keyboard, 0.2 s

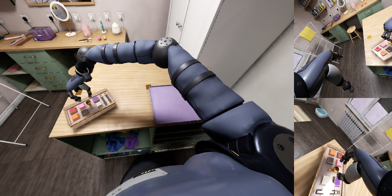R -330 408 331, 0 100 -1, -92 0 -38, 35, tips 15 21 124, 24 71 125, 6 72 125, -10 41 61, -22 40 55. L -514 223 73, 0 100 0, 60 0 -80, 96, tips 15 12 123, 21 -106 124, 4 -106 125, -13 -107 122, -28 -104 102. Camera 532, 0 78 62, 100 0 0

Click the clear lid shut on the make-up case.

R> r25 ring 0 1 0 little 0 0 1
